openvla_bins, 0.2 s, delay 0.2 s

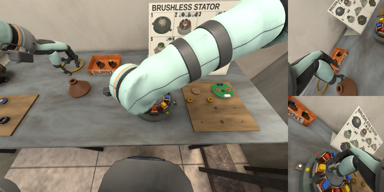R 11 -9 372, 1 50 87, 36 -81 46, 8, tips 12 29 105, 21 49 106, 4 51 105. L -249 -97 339, 1 54 84, -32 80 -51, 16, tips 13 -19 104, 13 -59 105, 6 -36 62. Base. Head 3 41. Camera 1230, -1 -54 -84

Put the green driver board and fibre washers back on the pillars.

128 120 116 128 128 128 118 129 119 128 127 137 128 128 138 128 128 128 128 128 128 128 51 128 128 128 128 128 128 128 128 128 128 128 128 128 128
